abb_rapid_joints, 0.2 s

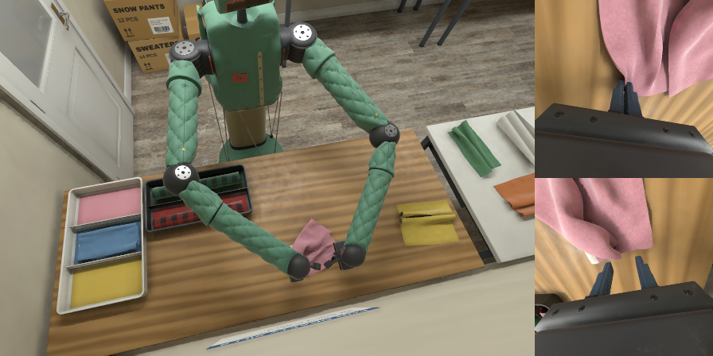R joints 91 13 -111 62 -74 77 -44, 941 -2 64, -14 0 -99, 99 -1 -14, 40. L joints 77 30 -89 67 87 -88 -54, 937 213 24, -17 0 -99, -99 1 17, 4. Torso joints 686. Base. Camera 1075 -142 1272, -42 11 -90, 23 97 1
T_ROB_R: MoveAbsJ [90.8,13.0,-110.9,62.2,-73.9,77.1,-43.5], vmax, fine, tool0;
T_ROB_R: g_MoveTo 39.6;
T_ROB_L: MoveAbsJ [77.2,29.8,-88.9,66.5,87.3,-88.1,-53.9], vmax, fine, tool0;
T_ROB_L: g_MoveTo 3.6;
Set_torso [685.8];
Set_base [0.0,0.0,0.0];

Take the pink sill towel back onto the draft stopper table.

T_ROB_R: MoveAbsJ [93.7,16.1,-111.8,70.0,-77.6,73.3,-38.4], vmax, fine, tool0;
T_ROB_L: g_MoveTo 4.7;
Set_base [0.0,0.1,0.0];
